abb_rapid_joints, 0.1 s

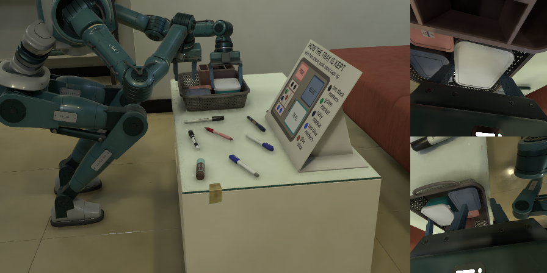R joints 34 46 -32 124 -105 100 153, 375 -167 537, 3 34 -94, -99 11 1, 50. L joints 63 -6 -57 48 62 -83 125, 545 -88 469, -5 -34 -94, 99 -15 1, 95. Torso joints 5. Base. Camera 98 -1791 988, 19 90 -38, 97 -22 -4
T_ROB_R: MoveAbsJ [34.3,45.6,-32.3,124.0,-105.4,99.9,152.8], vmax, fine, tool0;
T_ROB_R: g_MoveTo 49.6;
T_ROB_L: MoveAbsJ [63.1,-6.1,-56.7,48.1,62.5,-83.4,124.9], vmax, fine, tool0;
T_ROB_L: g_MoveTo 95.2;
Set_torso [4.6];
Set_base [0.0,0.0,0.0];

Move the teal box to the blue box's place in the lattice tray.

T_ROB_L: MoveAbsJ [65.9,-5.4,-54.9,51.7,63.3,-88.1,127.6], vmax, fine, tool0;
T_ROB_L: g_MoveTo 85.4;
Set_base [-0.1,0.2,0.0];
